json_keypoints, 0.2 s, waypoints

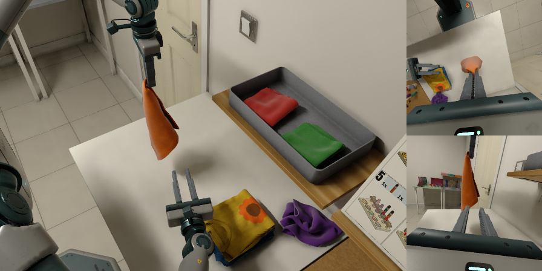R 533 -144 223, 34 94 -4, 94 -34 -1, 30. L 565 77 427, 0 0 -100, 18 98 0, 4. Base. Camera 225 -749 1115, 37 58 -73, 84 -54 0
{"right": {"points": [492.1, -256.6, 227.2, 509.9, -135.4, 223.2, 556.7, -152.6, 222.8]}, "left": {"points": [565.6, 76.8, 547.3, 567.3, 88.4, 427.3, 563.0, 65.3, 427.3]}, "base": [0.0, 0.0, 0.000]}

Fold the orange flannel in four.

{"right": {"points": [488.4, -254.2, 229.1, 506.8, -133.1, 224.8, 553.6, -150.5, 224.7]}, "left": {"points": [561.4, 80.2, 548.8, 563.4, 90.4, 428.8, 559.5, 69.1, 428.8]}, "base": [-40.7, 27.7, -0.003]}
